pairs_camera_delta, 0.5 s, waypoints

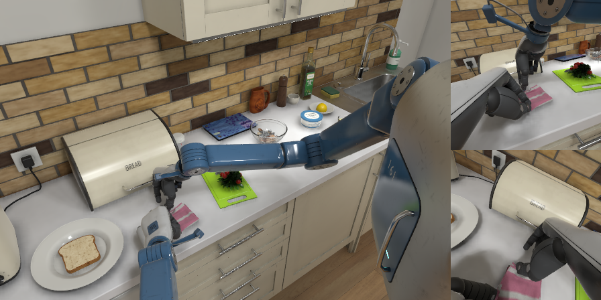R -222 189 1167, -17 88 45, -57 -46 68, 23, tips 22 36 176, 22 98 178, 9 62 105, -14 57 94, -30 56 84. L -159 258 1081, 23 36 90, 55 72 -43, 0, tips 19 -63 176, 23 -76 179, 9 -64 89, -14 -61 79, -31 -59 72. Camera 1765, -2 -82 -58

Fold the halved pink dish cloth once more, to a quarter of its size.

R: position x=-6 y=-36 z=-13 rotation rx=+2.1 ry=-1.0 rz=+1.1 thumb thumb_x=+0 thumb_y=-1 thumb_z=+0 index index_x=+0 index_y=+0 index_z=+0 middle middle_x=+0 middle_y=+0 middle_z=+0 ring ring_x=+0 ring_y=+0 ring_z=-1 little little_x=+0 little_y=+0 little_z=+0 | L: position x=+0 y=+3 z=+2 rotation rx=-0.2 ry=+0.0 rz=+0.0 thumb thumb_x=+6 thumb_y=-29 thumb_z=-12 index index_x=+7 index_y=+34 index_z=-15 middle middle_x=+0 middle_y=+0 middle_z=+0 ring ring_x=-1 ring_y=+0 ring_z=-1 little little_x=+1 little_y=+1 little_z=+0
